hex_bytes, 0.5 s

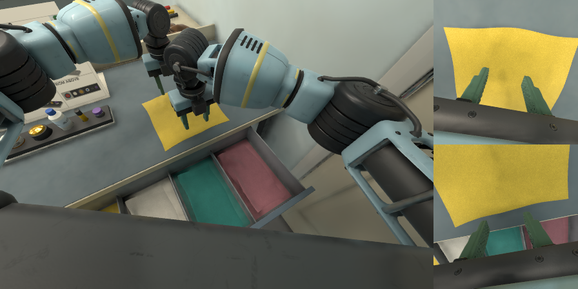R -64 377 328, -3 100 6, 87 0 49, 56. L -163 376 480, 0 100 -1, 92 0 39, 54. Base. Head 6 57. Camera 1243, 0 84 54, 100 0 0

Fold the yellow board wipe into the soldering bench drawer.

98C8078168008008007D78B686E8137EA7F06D37D8800800800800800
